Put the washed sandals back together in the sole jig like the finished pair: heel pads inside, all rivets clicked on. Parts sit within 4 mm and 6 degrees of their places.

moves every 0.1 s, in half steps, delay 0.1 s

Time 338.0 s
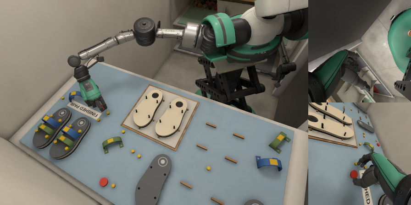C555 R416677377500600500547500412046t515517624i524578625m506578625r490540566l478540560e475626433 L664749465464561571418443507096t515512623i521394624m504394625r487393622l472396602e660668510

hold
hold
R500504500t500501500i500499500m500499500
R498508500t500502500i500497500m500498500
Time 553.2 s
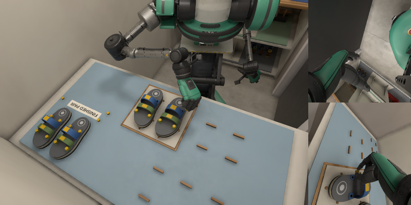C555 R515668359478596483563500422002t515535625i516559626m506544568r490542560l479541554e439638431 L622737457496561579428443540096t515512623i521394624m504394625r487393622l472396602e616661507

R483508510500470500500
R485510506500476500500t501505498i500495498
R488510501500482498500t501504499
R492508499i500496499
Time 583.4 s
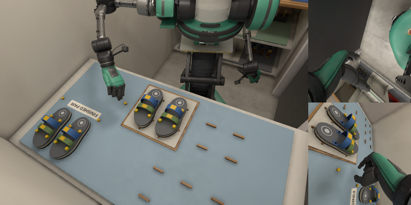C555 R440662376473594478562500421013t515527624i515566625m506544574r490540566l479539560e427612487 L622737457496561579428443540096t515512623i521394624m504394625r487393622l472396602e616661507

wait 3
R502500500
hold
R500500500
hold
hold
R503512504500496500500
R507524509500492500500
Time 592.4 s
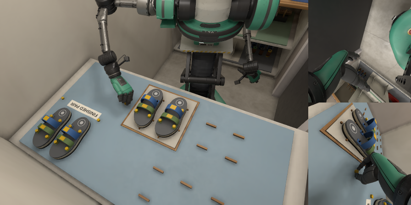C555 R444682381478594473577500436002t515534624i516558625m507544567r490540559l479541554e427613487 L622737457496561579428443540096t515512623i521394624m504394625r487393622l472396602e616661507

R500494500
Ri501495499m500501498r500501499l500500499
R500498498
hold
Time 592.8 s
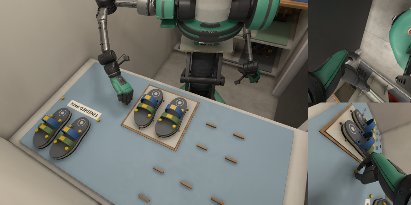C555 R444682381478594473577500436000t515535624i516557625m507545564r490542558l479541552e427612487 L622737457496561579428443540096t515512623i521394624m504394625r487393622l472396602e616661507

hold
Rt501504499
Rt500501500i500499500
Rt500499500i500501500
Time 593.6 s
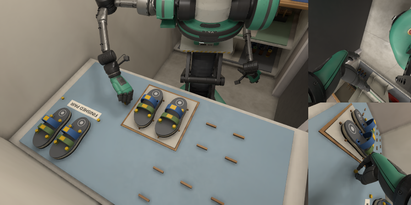C555 R444682380478594473577500436003t515533624i516559625m507545564r490542558l479541552e427613487 L622737457496561579428443540096t515512623i521394624m504394625r487393622l472396602e616661507

Ri499507500m500498504r500499504
Rm500499503l500498505
Rt500498500i499503500m500498505r500500504
Rt501498501m500498504r500501503l500500503
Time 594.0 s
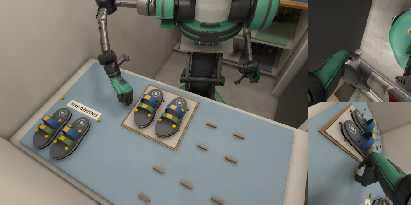C555 R444682380478594473577500436011t514528624i515566625m507543568r490541562l478539556e427613486 L622737457496561579428443540096t515512623i521394624m504394625r487393622l472396602e616661507

R500494500m500499504r500500502l500500502
R500488500r500500502
R500484500500506498500m500501502l500500502
R500486500500514496500r500500502
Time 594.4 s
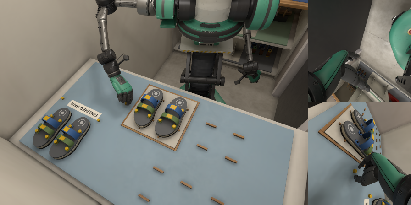C555 R444680380478594474576499435013t515527625i515567625m507542572r490541565l478539558e427612487 L622737457496561579428443540096t515512623i521394624m504394625r487393622l472396602e616661507

R500490500503524494500r500499501l501500501
R500494500503530492500m499501501r500499501
R500496498503532492500m499501501
R500498500503534492500
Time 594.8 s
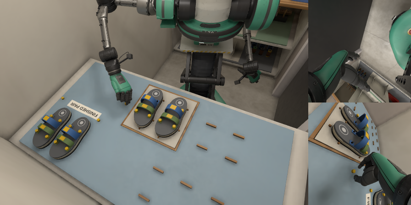C555 R444678380478596480561497421013t515527625i515567625m506543573r490540566l479539559e428611488 L622737457496561579428443540096t515512623i521394624m504394625r487393622l472396602e616661507

R500498500503534490500
R500498500503534490500m500500501
R500498500503534492500
R502496500503534492500
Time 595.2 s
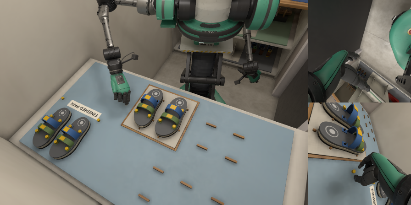C555 R444678381481597488539496408013t515527625i515567625m506543574r490540566l479539559e428610488 L622737457496561579428443540096t515512623i521394624m504394625r487393622l472396602e616661507

R500496500503534492500
R500498500503534490500
R498498500503534490500
R496498500503532492500
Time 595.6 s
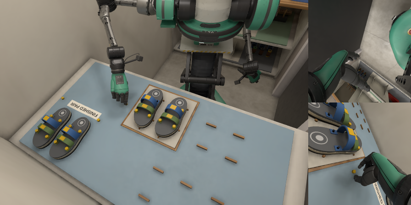C555 R444678381485599494515497401013t515527625i515567625m506543574r490540566l479539559e427611487 L622737457496561579428443540096t515512623i521394624m504394625r487393622l472396602e616661507

R498498500503532492500
R500498500503534492500
R500498500503534492500
R500498500501534492500
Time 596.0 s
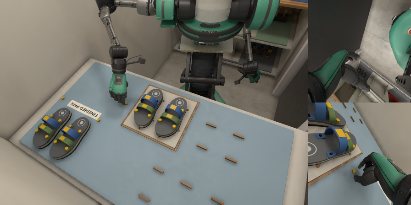C555 R444678381490600500490499401013t515527625i515567625m506543574r490540566l479539559e427612486 L622737457496561579428443540096t515512623i521394624m504394625r487393622l472396602e616661507

R500500500499534492500
R500500500497532494500
R500500500497532496500
R500500500497534496500
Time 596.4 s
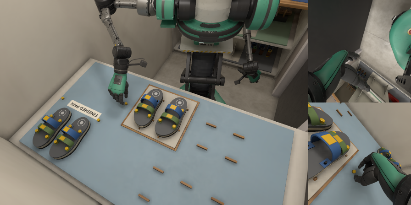C555 R444677381495600499466498406013t515527625i515567625m506543574r490540566l479539559e426613484 L622737457496561579428443540096t515512623i521394624m504394625r487393622l472396602e616661507

R498500500495534495500
R500500502495534495500
R500500502495534493500
R500500500495534493500
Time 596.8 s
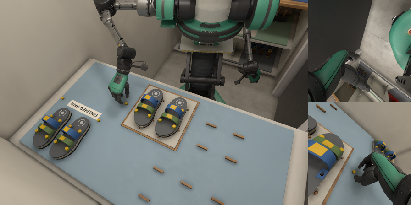C555 R444677381499600496443496418013t515527625i515567625m506543574r490540566l479539559e426615482 L622737457496561579428443540096t515512623i521394624m504394625r487393622l472396602e616661507

R500502500497534496500
R502502502497534496500
R500502502495532495500
R500502502495532495500
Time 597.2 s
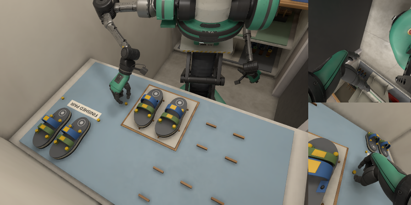C555 R444678381501600492424496435013t515527625i515567625m506543574r490540566l479539559e425618478 L622737457496561579428443540096t515512623i521394624m504394625r487393622l472396602e616661507

R500500500497534496500
R500500500497534496500
R500500500495534495500
R500502500495534495500
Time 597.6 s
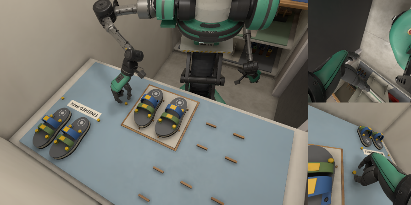C555 R444678381503599488410497456013t515527625i515567625m506543574r490540566l479539559e425621474 L622737457496561579428443540096t515512623i521394624m504394625r487393622l472396602e616661507

R502502502495534495500
R502502502497532496500
R500500500497526496500
R498500498498518498500
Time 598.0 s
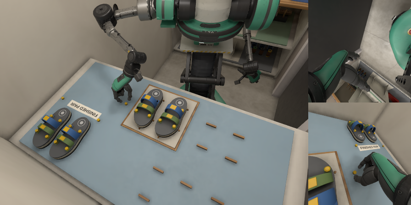C555 R444678382503599484402499478013t515527625i515567625m506543574r490540566l479539559e425624469 L622737457496561579428443540096t515512623i521394624m504394625r487393622l472396602e616661507

R498500500498510498500
R500500500500504500500
hold
hold
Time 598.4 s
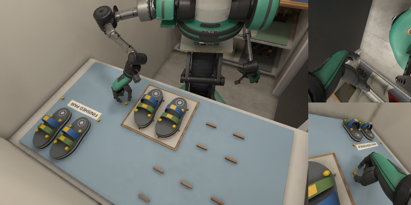C555 R444678381502599483402499483013t515527625i515567625m506543574r490540566l479539559e425625468 L622737457496561579428443540096t515512623i521394624m504394625r487393622l472396602e616661507

hold
Re498488500
hold
Re498484500
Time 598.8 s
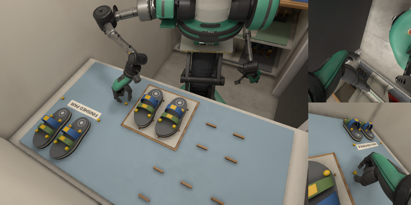C555 R444678381502599483402499482013t515527625i515567625m506543574r490540566l479539559e425624468 L622737457496561579428443540096t515512623i521394624m504394625r487393622l472396602e616661507

hold
Re498486500
hold
Re496486500
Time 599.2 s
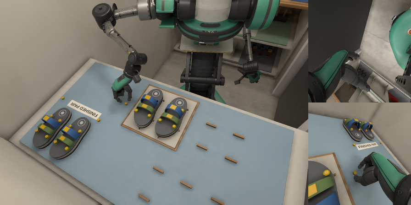C555 R444678381502599483402499482013t515527625i515567625m506543574r490540566l479539559e425621467 L622737457496561579428443540096t515512623i521394624m504394625r487393622l472396602e616661507

hold
Re500488502
Re498484498
hold
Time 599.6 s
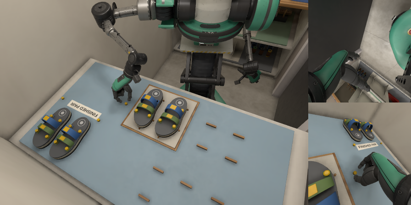C555 R444679381502599483402499482013t515527625i515567625m506543574r490540566l479539559e425619467 L622737457496561579428443540096t515512623i521394624m504394625r487393622l472396602e616661507

Re498484498
hold
Re500484498 Le500500502
hold
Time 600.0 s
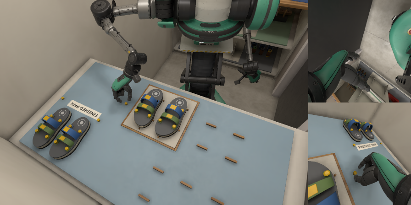C555 R444679382503599483402500482013t515527625i515567625m506543574r490540566l479539559e425616466 L622737457496561579428443540096t515512623i521394624m504394625r487393622l472396602e616661507

hold
hold
hold
R502504500
R502510498
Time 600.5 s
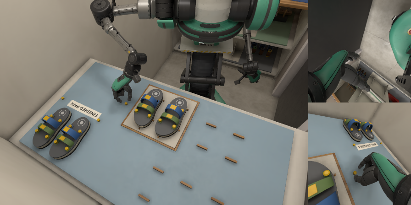C555 R444679381502599483402499482013t515527625i515567625m506543574r490540566l479539559e425615466 L622737457496561579428443540096t515512623i521394624m504394625r487393622l472396602e616661507

R502514498
R504516498
R502516500
R500514500
